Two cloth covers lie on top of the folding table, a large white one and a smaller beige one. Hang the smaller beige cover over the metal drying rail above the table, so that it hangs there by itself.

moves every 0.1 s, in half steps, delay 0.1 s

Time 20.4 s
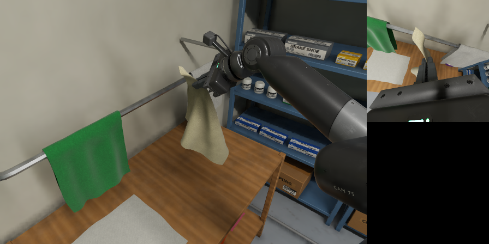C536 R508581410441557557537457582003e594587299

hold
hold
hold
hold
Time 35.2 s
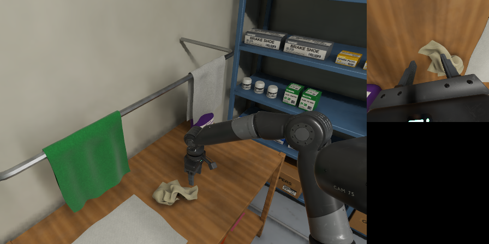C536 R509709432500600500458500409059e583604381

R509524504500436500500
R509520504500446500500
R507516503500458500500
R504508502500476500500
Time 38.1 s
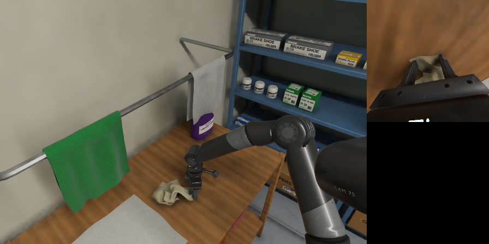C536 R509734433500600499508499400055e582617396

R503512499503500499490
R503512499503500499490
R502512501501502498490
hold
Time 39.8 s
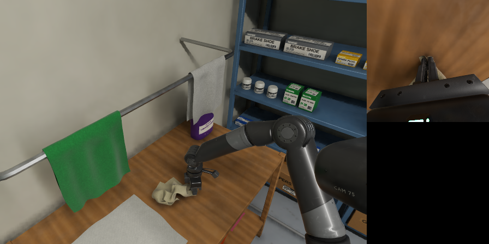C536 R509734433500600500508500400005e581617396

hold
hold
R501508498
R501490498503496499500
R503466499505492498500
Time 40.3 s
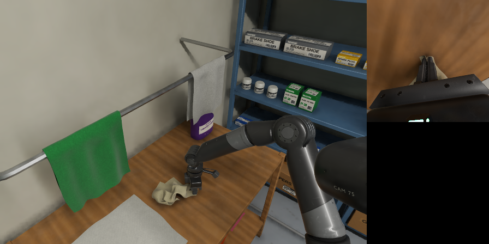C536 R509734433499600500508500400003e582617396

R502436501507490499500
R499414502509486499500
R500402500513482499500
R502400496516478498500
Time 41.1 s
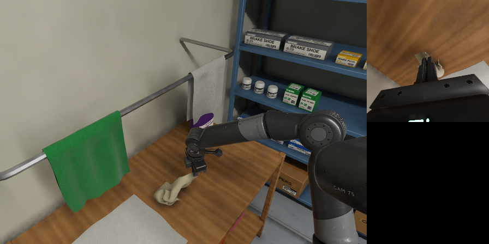C536 R509698431498598520537519409003e589600376

R500408485520470498500
R500408485520470500500
R500406485520470500500
R500408485520470498500
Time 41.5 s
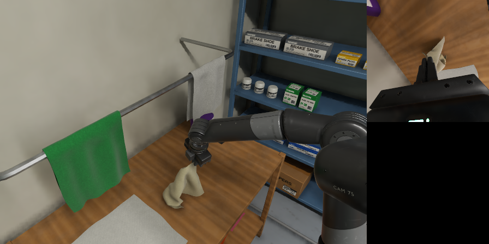C536 R509678428493594534556532423003e593591359

R497408486520470498500
R497408486520470500500
R500406485520470500500
R498406484520470498500
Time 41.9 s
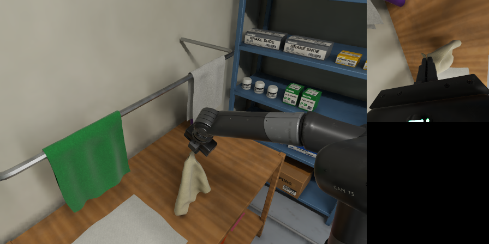C536 R509658425485588545571541443002e595586339

R498408484520470498500
R498408484520470500500
R498406484522470500500
R498406484522470499500
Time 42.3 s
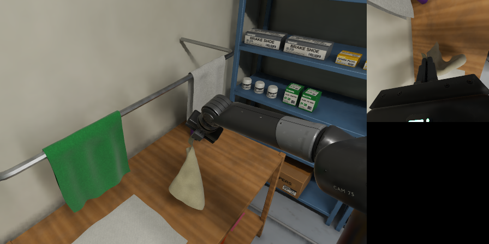C536 R508637421474581553582548468003e590585316

R497406481520470498500
R497406481520468500500
R499406482520468500500
R498406484520470500500e512504477
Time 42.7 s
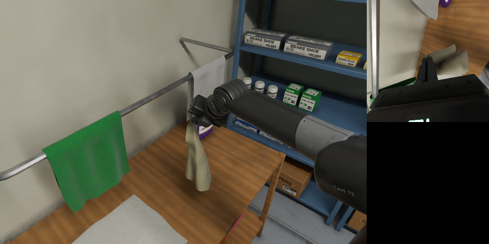C536 R508617417462572558587550495003e591586305

R496406483520470498500
R497406481520470498500
R497410481520470500500
R497414481520472500500
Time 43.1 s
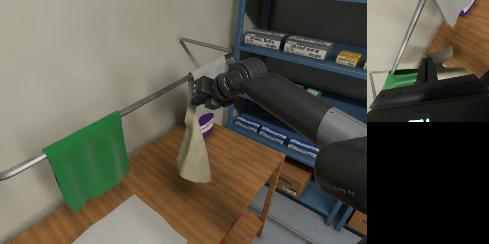C536 R507596413450564558585547522003e595586301

R498426484515476500500
R498442488513482501500
R499468493506490500500
R499488497
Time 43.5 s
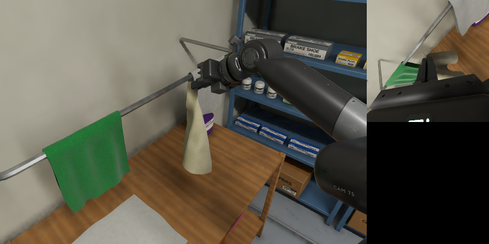C536 R507582410441558556581544540003e598586302

R499498502500498500500
R500500500
hold
hold
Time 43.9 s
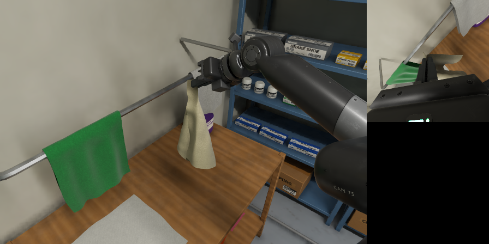C536 R507581410440558556580544541003e598586303

hold
hold
hold
hold
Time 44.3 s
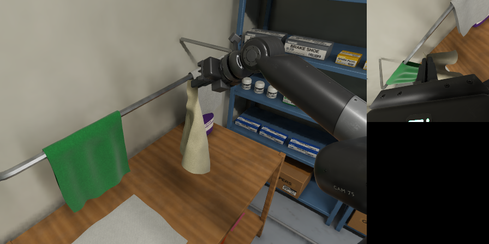C536 R507581409440558556580544541003e598586303

hold
hold
hold
hold
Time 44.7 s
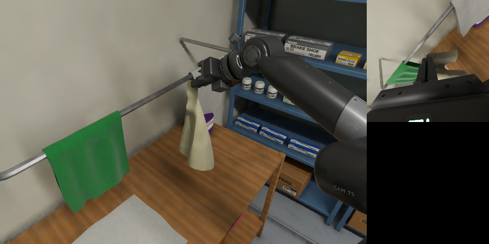C536 R507581409440558556580544541003e598586303

hold
hold
hold
hold
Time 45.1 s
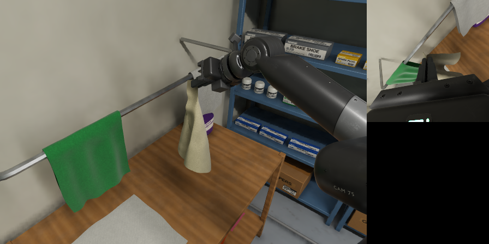C536 R507581409440558556580544541003e598586303

hold
hold
hold
hold
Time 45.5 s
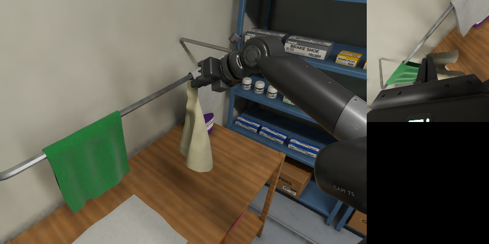C536 R507581409440558556580544541003e598586303

hold
hold
hold
hold
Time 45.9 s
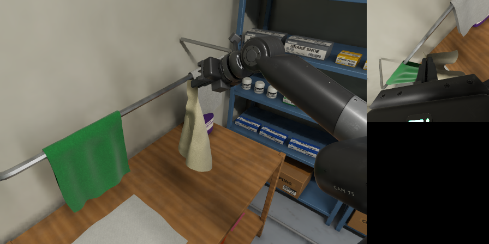C536 R507581409440558556580544541003e598586303

hold
hold
hold
hold
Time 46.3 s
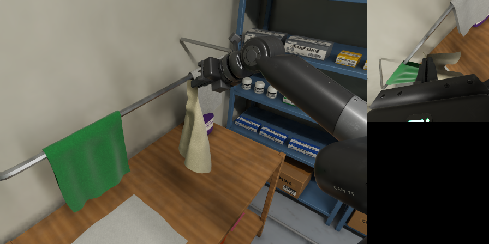C536 R507581409440558556580544541003e598586303

hold
hold
hold
hold
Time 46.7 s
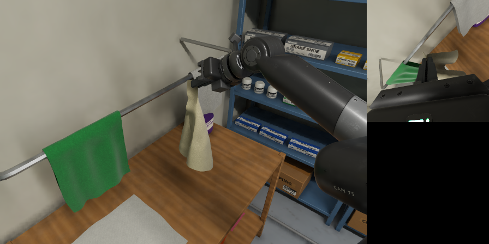C536 R507581409440558556580544541003e598586303

hold
hold
hold
hold
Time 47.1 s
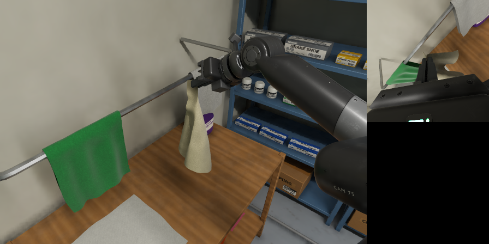C536 R507581409440558556580544541003e598586303

hold
hold
hold
hold
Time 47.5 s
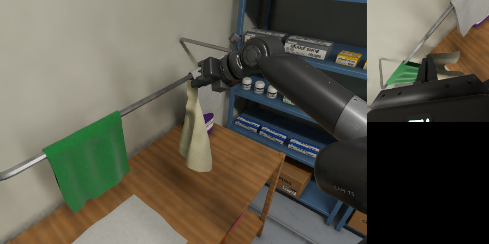C536 R507581409440558556580544541003e598586303

hold
hold
hold
hold
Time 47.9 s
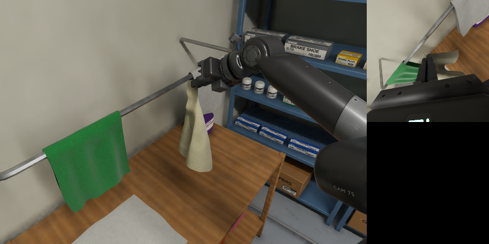C536 R507581409440558556580544541003e598586303

hold
hold
hold
hold
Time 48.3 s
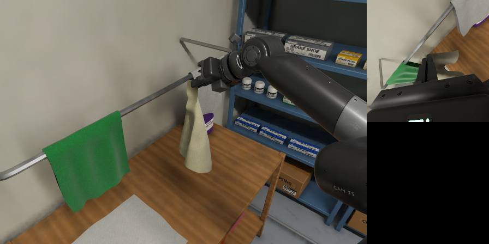C536 R507581409440558556580544541003e598586303

hold
hold
hold
R497500503502500501500
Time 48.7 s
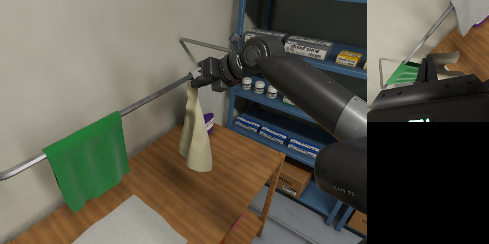C536 R507581409440558556580544541003e598586303

R483498515504498500500
R466496529508494497500
R451494545510492496500
R439492552512492496500
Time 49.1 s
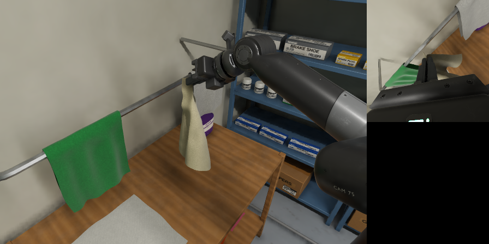C536 R502581414440556556580541545003e597585307

R432492558512492496500
R432494558513490495500
R432494558515490495500
R433494556514490497500
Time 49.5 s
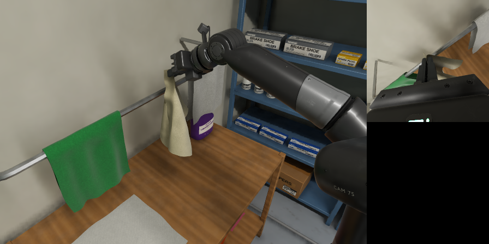C536 R488580427438554558578533553003e593584327

R434500555514490497500
R436506554512492496500
R446512547510494498500
R455518540
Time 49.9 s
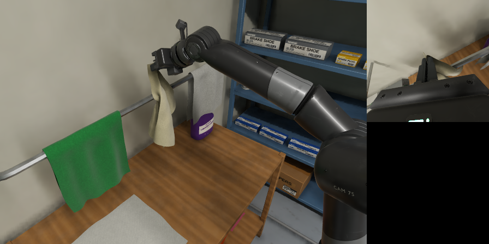C536 R473580438437551558576525560003e586588347

R462522534
R463528532
R463530530
R465534531
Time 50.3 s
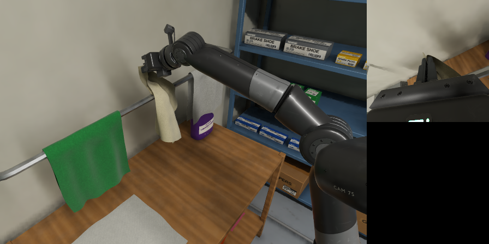C536 R465586446436550558575524561003e580592357

R466536529
R466534529
R468536525
R475538524
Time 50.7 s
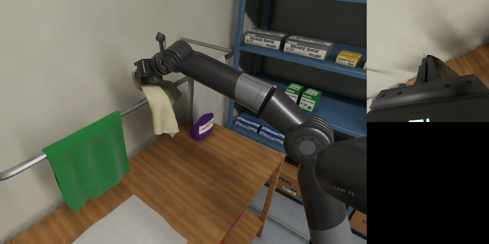C536 R457594452436550558575524561003e574596363

R486536514502498501500
R496534505
R501518498500500500500
hold
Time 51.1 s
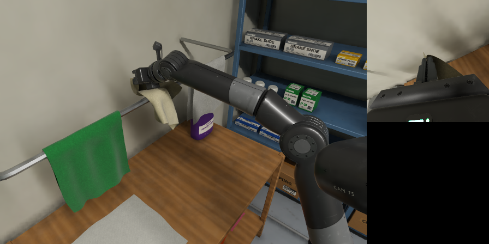C536 R455601455436550558575524562003e573598366

hold
R500500500
hold
hold
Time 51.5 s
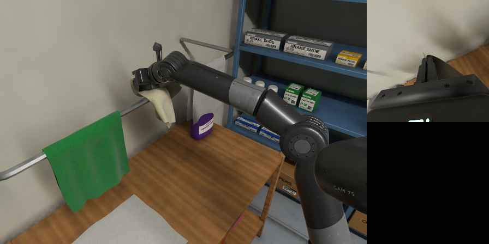C536 R455602455436550558575524562003e572598365

hold
hold
hold
hold
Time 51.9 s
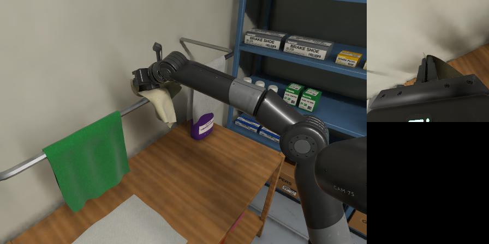C536 R455602455436550558575524562003e573598365

hold
hold
hold
R497504503
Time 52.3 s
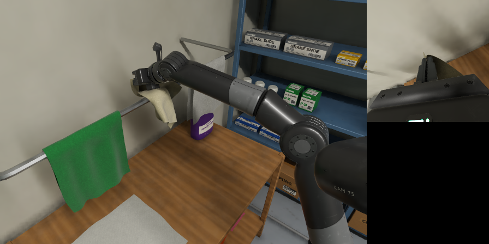C536 R455602455436550558575524562003e573598365

R494508504500500500540
R497506503500500500540
R500500500500500500540
R500500500502500501540
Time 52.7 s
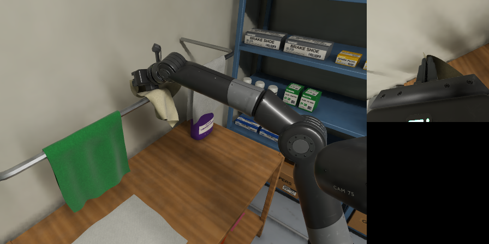C536 R454603455436550558575524561003e572598366

R500500500502500501540
R500498500500500500540
R500498500500500500540
R500500500500500500540
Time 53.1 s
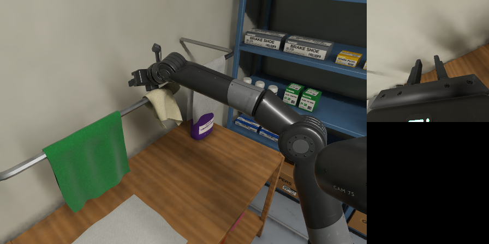C536 R454603455436550558575524561033e572598366

R502500501500500500540
R500500500500500500540
R500500500500500500540
R500500500500500500540
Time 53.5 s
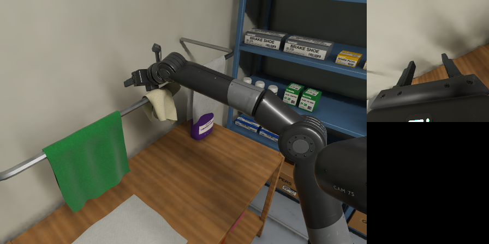C536 R454603455436550558575524561074e572598366

R500498500502500501532
hold
hold
hold
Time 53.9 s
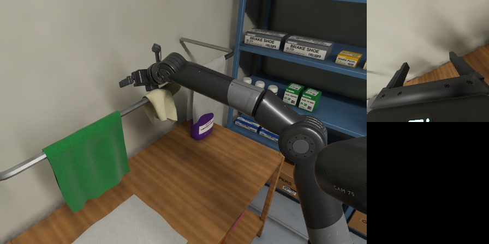C536 R454603455436550559575524562109e572598366

hold
hold
hold
hold
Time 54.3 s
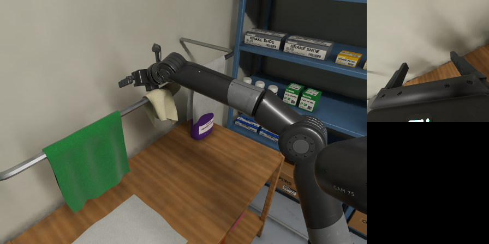C536 R454603455436550559575524562110e572598366

hold
hold
hold
hold
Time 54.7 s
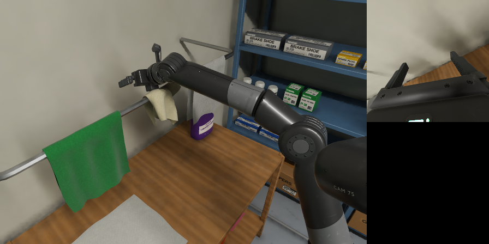C536 R454603455436550559575524562110e572598366

hold
hold
hold
hold
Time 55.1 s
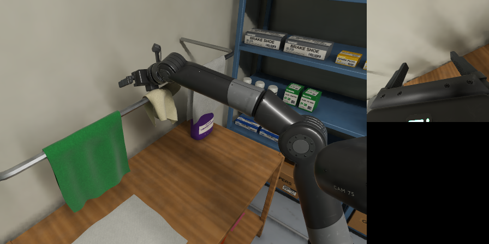C536 R454603455436550559575524562110e572598366

hold
R497484503
R492468508
R490456509
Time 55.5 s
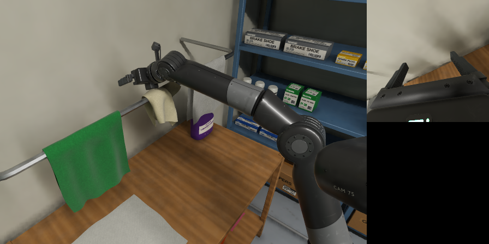C536 R453600456436550559575524562110e571598366

R493450506
R508442492
R524440480501500503500
R537438468503500503500
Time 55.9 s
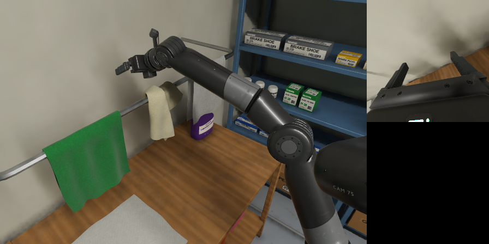C536 R454589455436550559575524562110e566602369

R543444464
R548450457502500501500
R554456453
R564466445
